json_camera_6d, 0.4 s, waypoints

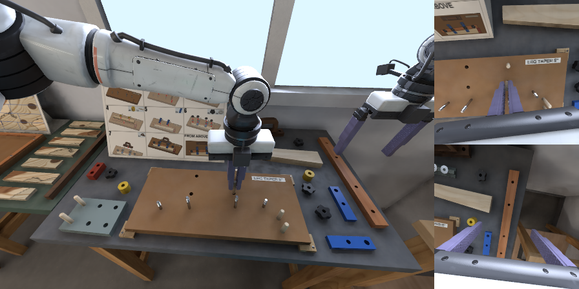R 417 16 468, 0 74 67, 100 2 -2, 128. L 46 105 437, 0 74 68, 100 -1 1, 9. Base. Camera 440, 0 -74 -67
{"right": {"position": [0.417, 0.016, 0.468], "rotation": [0.034, -0.674, 0.738, 0.999, 0.024, -0.025], "gripper": 0.128}, "left": {"position": [0.046, 0.105, 0.437], "rotation": [-0.018, -0.675, 0.737, 1.000, -0.011, 0.014], "gripper": 0.009}, "base": [0.000, 0.000, 0.000]}

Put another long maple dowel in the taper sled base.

{"right": {"position": [0.417, 0.016, 0.468], "rotation": [0.034, -0.674, 0.738, 0.999, 0.024, -0.025], "gripper": 0.128}, "left": {"position": [0.046, 0.117, 0.448], "rotation": [-0.018, -0.675, 0.737, 1.000, -0.011, 0.014], "gripper": 0.000}, "base": [0.000, 0.000, 0.000]}
